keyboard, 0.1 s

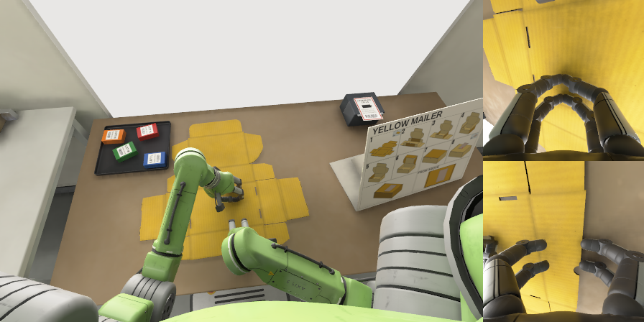R -3 754 143, -4 97 25, 14 25 -96, 46, tips 18 -30 131, 18 32 130, -18 32 130, -18 -30 130. L -22 743 299, 42 91 7, -90 42 -13, 0, tips 19 2 145, 18 -6 146, -18 -5 146, -18 4 145. Base. Camera 1499, 0 87 50, 100 0 0

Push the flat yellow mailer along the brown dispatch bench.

R> a1 r1 w1 x1
